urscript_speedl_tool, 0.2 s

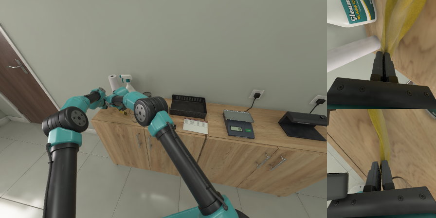R -320 613 732, -27 90 34, 62 -11 78, 7. L -434 612 807, 22 60 77, -39 77 -50, 2. Camera 711, 0 65 76, 100 0 0

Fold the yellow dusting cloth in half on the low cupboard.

speedl(in_tool([-0.024, -0.120, 0.052, 0.12, -0.01, 0.06]), a=5) # right
rq_move(238) # right
speedl(in_tool([-0.013, 0.128, -0.047, -0.17, -0.01, 0.05]), a=5) # left
rq_move(241) # left
